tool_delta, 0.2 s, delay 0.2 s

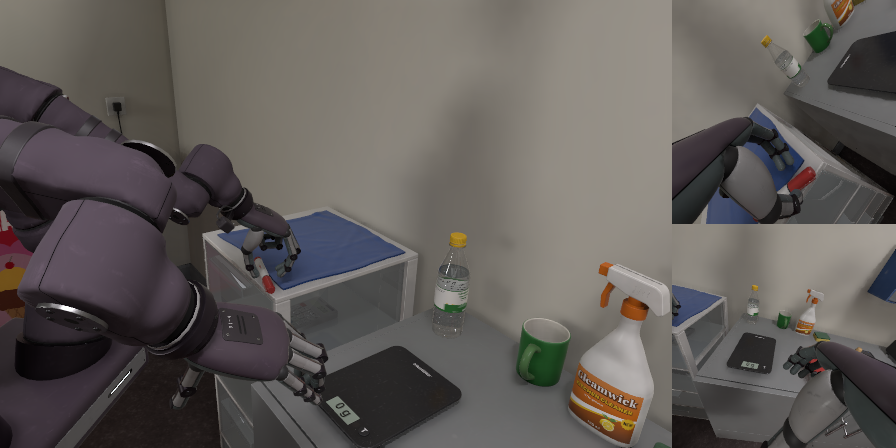R -93 367 431, -12 94 33, 94 0 35, 114, tips 15 -24 137, 21 109 141, 4 109 141, -13 110 136, -28 111 118. L -128 466 889, -6 98 17, -94 0 -33, 33, tips 15 -19 139, 24 -66 140, 6 -67 140, -9 -32 70, -23 -32 63. Camera 509, 1 38 93, 100 -2 0

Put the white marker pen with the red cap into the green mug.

R500500500500500500500 L505499527500500500501t500501500i500499501m500500500r500500501l500500500
